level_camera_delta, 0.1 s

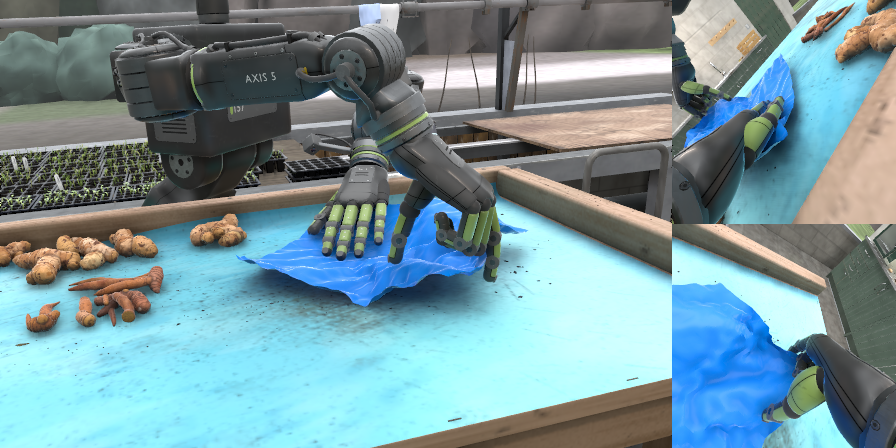R 104 235 582, -13 99 4, 96 14 -26, 59, tips 15 -5 124, 15 96 125, 6 43 74, -10 40 66, -21 40 59. L 8 314 814, -4 98 -21, 24 22 95, 30, tips 55 -104 74, 26 -142 98, 4 -154 101, -17 -143 99, -39 -123 85. Camera 1181, -1 31 95, 100 5 0

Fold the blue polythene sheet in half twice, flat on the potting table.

R500498500500500499494t500505500i500495500m500500500r500500500l500500500 L500501500501500500499t500500501i501501501m500501501r500501500l500501501
